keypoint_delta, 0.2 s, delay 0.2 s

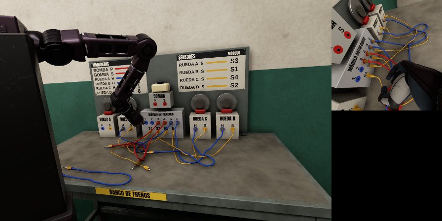R -175 270 974, -18 54 82, 79 58 -20, 10, tips 15 23 90, 15 56 92, 5 37 62, -8 34 55, -18 33 50. Base. Camera 423, -2 22 97, 100 7 0

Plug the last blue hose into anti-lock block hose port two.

R426552481523440529502466523t500500500i500500500m500500500r500500500l500500499 B500500500
